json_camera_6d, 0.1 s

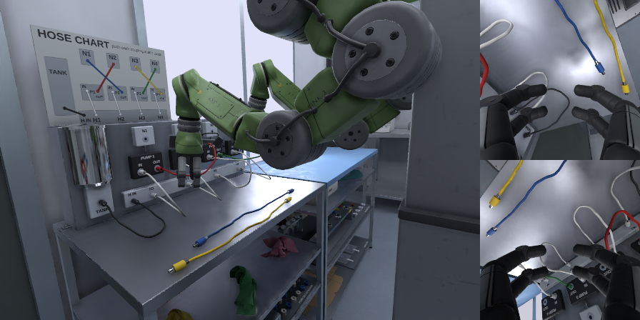R 19 -44 853, -23 88 41, -96 -14 -25, 36, tips 19 -26 130, 18 26 131, -18 26 131, -18 -26 131. L -146 65 663, -10 95 29, 28 31 -91, 37, tips 19 26 130, 18 -26 131, -18 -26 131, -18 26 130. Base. Camera 1163, -5 -98 -18
{"right": {"position": [0.019, -0.044, 0.853], "rotation": [0.162, 0.454, -0.876, -0.959, -0.137, -0.248], "gripper": 0.036, "thumb": [0.019, -0.026, 0.130], "index": [0.018, 0.026, 0.131], "middle": [-0.018, 0.026, 0.131], "ring": [-0.018, -0.026, 0.131]}, "left": {"position": [-0.146, 0.065, 0.663], "rotation": [0.954, 0.011, 0.301, 0.283, 0.305, -0.909], "gripper": 0.037, "thumb": [0.019, 0.026, 0.130], "index": [0.018, -0.026, 0.131], "middle": [-0.018, -0.026, 0.131], "ring": [-0.018, 0.026, 0.130]}, "base": [0.000, 0.000, 0.000]}

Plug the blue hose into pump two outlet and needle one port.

{"right": {"position": [0.058, -0.018, 0.869], "rotation": [-0.057, 0.371, -0.927, -0.991, -0.137, 0.006], "gripper": 0.036, "thumb": [0.019, -0.026, 0.131], "index": [0.018, 0.026, 0.131], "middle": [-0.018, 0.026, 0.131], "ring": [-0.018, -0.026, 0.131]}, "left": {"position": [-0.129, 0.083, 0.654], "rotation": [0.895, -0.055, 0.443, 0.441, 0.253, -0.861], "gripper": 0.037, "thumb": [0.019, 0.026, 0.130], "index": [0.018, -0.026, 0.130], "middle": [-0.018, -0.026, 0.131], "ring": [-0.018, 0.026, 0.130]}, "base": [0.000, 0.000, 0.000]}
